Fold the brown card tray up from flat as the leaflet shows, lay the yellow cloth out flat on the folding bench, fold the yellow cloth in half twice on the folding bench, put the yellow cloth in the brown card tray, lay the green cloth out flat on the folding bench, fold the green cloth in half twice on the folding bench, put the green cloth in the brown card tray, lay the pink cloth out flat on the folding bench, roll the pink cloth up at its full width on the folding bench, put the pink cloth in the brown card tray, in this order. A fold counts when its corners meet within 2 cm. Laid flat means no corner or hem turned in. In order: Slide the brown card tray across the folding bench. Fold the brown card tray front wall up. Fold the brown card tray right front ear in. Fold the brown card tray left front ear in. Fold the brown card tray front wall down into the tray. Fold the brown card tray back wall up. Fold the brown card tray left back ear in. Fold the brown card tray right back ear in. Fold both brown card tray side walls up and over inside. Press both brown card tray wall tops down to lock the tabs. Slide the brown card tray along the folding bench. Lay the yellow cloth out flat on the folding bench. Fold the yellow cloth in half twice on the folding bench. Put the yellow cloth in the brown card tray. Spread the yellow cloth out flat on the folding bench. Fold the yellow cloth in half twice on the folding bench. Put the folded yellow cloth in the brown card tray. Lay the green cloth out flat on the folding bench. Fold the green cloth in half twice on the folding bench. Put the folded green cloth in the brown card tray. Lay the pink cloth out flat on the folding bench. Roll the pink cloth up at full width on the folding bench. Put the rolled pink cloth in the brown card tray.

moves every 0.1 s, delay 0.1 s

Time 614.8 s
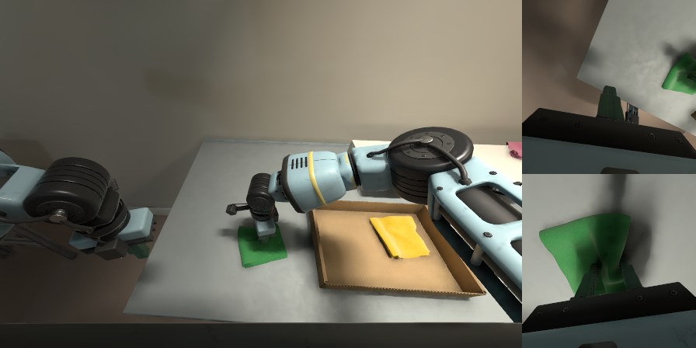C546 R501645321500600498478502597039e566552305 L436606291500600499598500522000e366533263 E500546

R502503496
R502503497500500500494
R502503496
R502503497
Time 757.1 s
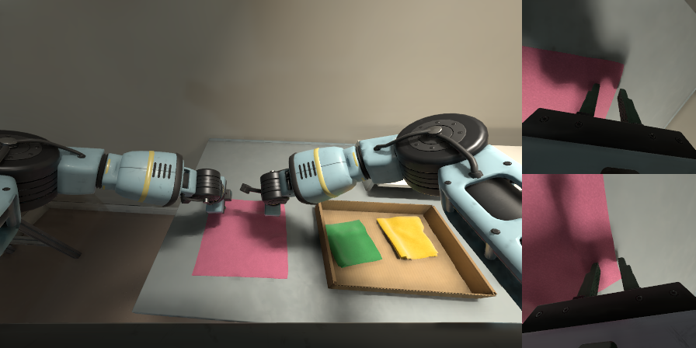C546 R509642349500592540502460592033e568547305 L465641351501592540501460592033e407550299 E500546

R503483488492500500505 L494485483492500500505
R502490480492500500500 L495491478492500500500
R501497472493500500505 L496497472493500500505
R500499468494500500500e505494499 L497500468494500500500
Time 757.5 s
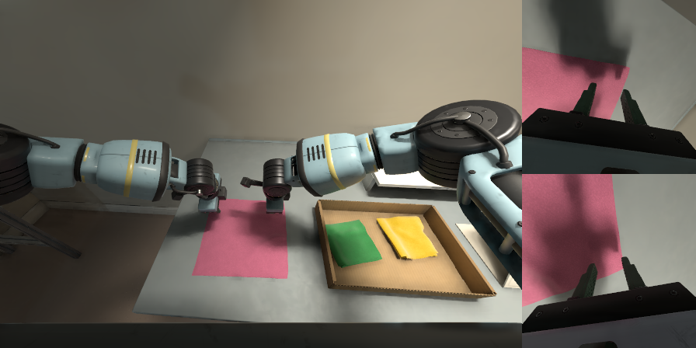C546 R510635343500596529502471596045e572542304 L463635343501596530501470596045e402544297 E500546

R500498468494500500506e504493499 L497499468494500500505
R501499467493500500500e504495499 L497499467493500500500
R501499467493500500505 L497500467493500501506
R501499468494500500500 L497500467493500501500e494496497
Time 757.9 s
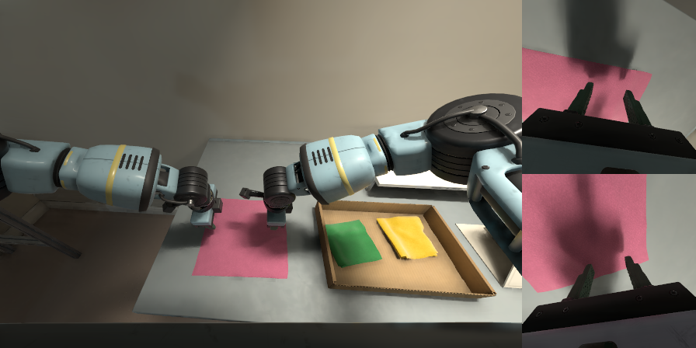C546 R510635328500598520501480598056e574540304 L461635329501598520501480598055e398543295 E500546

R501500467493500500505 L497500467493500500505e494496497
R501500467493500500500 L498499468494500500500
R501500469494500500500 L499499470494500500500
R500505472495500500500e498502500 L500504473494500500500
